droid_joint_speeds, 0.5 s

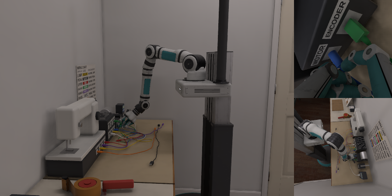R joints 44 71 101 -60 -43 -134, 561 -278 35, 72 11 -68, -64 49 -59, 23, tips 0 24 114, 8 -3 130, -16 -19 81, -8 7 131, -27 -8 147. Torso joints 814. Base. Camera 384 1657 561, -1 -99 -15, -100 1 0

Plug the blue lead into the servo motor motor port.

[0.01, 0.00, 0.02, 0.01, -0.01, -0.02, 0.86, 0.000, 0.000, 0.000, 0.004, 0.000, 0.004, -0.005, -0.003, -0.018, -0.004, 0.004, 0.004, 0.000, 0.000, 0.000, 0.000, -0.001, 0.000, -0.001]
